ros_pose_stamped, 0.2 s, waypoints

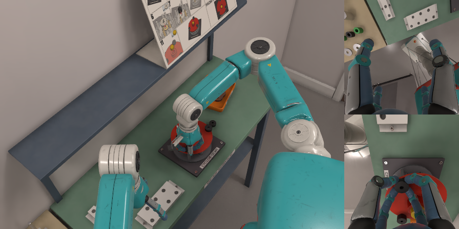R 373 -333 98, -1 0 -100, 36 -93 0, 21, tips 0 -17 123, 17 0 122, 0 18 123, -18 0 123. L 418 17 322, 0 0 -100, 0 -100 0, 126, tips 0 73 123, 73 0 123, 0 -73 123, -73 0 123. Camera 197 328 1100, 21 -61 -77, -96 -27 -5
right_pose: {position: {x: 0.3727, y: -0.3326, z: 0.0978}, orientation: {x: 0.983, y: 0.182, z: -0.003, w: 0.000}}
right_gripper: {position: 0.0211}
right_thumb: {thumb_x: 0.0000, thumb_y: -0.0165, thumb_z: 0.1231}
right_index: {index_x: 0.0173, index_y: 0.0000, index_z: 0.1225}
right_middle: {middle_x: 0.0000, middle_y: 0.0180, middle_z: 0.1231}
right_ring: {ring_x: -0.0175, ring_y: 0.0000, ring_z: 0.1227}
left_pose: {position: {x: 0.4184, y: 0.0172, z: 0.3224}, orientation: {x: 1.000, y: 0.000, z: -0.001, w: 0.000}}
left_gripper: {position: 0.1261}
left_thumb: {thumb_x: 0.0000, thumb_y: 0.0727, thumb_z: 0.1231}
left_index: {index_x: 0.0728, index_y: 0.0000, index_z: 0.1231}
left_middle: {middle_x: 0.0000, middle_y: -0.0728, middle_z: 0.1231}
left_ring: {ring_x: -0.0728, ring_y: 0.0000, ring_z: 0.1231}

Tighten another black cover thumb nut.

right_pose: {position: {x: 0.3735, y: -0.3327, z: 0.0964}, orientation: {x: 0.999, y: -0.048, z: -0.003, w: -0.001}}
right_gripper: {position: 0.0065}
right_thumb: {thumb_x: 0.0000, thumb_y: 0.0003, thumb_z: 0.1143}
right_index: {index_x: -0.0045, index_y: 0.0000, index_z: 0.1103}
right_middle: {middle_x: 0.0000, middle_y: -0.0058, middle_z: 0.1103}
right_ring: {ring_x: 0.0044, ring_y: 0.0000, ring_z: 0.1104}
left_pose: {position: {x: 0.4187, y: 0.0170, z: 0.3225}, orientation: {x: 1.000, y: 0.000, z: -0.001, w: 0.000}}
